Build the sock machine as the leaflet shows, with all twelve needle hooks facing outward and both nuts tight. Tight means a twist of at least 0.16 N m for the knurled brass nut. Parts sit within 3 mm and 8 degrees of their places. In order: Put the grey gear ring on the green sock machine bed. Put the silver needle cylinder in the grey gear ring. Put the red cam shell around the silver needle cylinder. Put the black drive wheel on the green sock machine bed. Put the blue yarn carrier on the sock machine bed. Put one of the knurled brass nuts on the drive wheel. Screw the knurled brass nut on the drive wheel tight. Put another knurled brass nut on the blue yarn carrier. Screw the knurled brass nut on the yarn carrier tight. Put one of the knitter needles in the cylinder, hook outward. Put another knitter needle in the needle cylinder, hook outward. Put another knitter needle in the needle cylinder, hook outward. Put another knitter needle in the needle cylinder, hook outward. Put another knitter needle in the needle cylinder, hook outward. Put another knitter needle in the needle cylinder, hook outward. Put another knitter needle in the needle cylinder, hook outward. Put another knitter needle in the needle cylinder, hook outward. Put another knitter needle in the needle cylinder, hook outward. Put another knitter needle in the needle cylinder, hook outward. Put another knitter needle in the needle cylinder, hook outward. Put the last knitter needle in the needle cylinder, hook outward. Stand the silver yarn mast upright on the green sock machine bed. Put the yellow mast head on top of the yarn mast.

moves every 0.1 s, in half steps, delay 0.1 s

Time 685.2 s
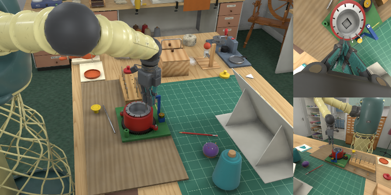C536 R505678497499600500573500568002e462561401

hold
R500500503e500506500
hold
R499500502
hold
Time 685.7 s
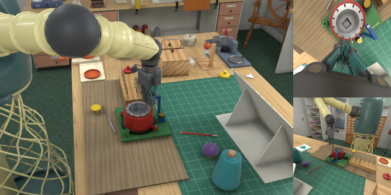C536 R505678497499600500573500568002e462562401

hold
R499504502
R499510502
R499516502
R499520502
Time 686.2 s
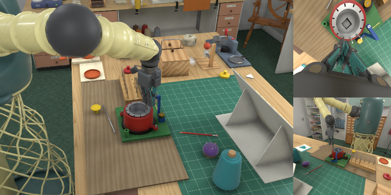C536 R505680497499600500573500568002e463562402

R500520500
R500520500
R499520502
R499520502e507512504
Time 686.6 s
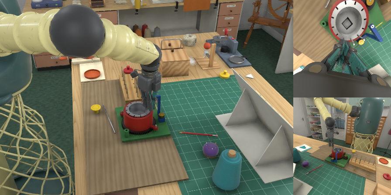C536 R505685497499600500573500568002e465564403

R499516502
R499512502
R499508502
R499506502
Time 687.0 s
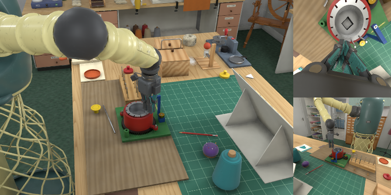C536 R505688497499600500573500568002e466565404

hold
hold
R498502499500500500514
R498500499500500500504
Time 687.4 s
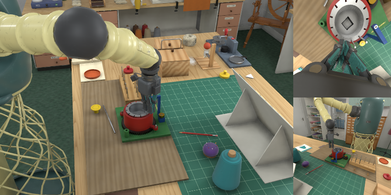C536 R505688497499600500573500568004e466565404

hold
hold
hold
R499484502
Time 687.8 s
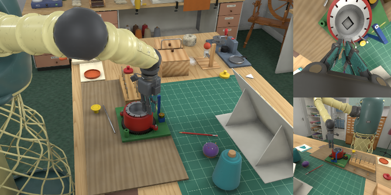C536 R505688497499600500573500568010e466565404

R499470502
R499454502
R499448504e483488485
R498460511500492500500
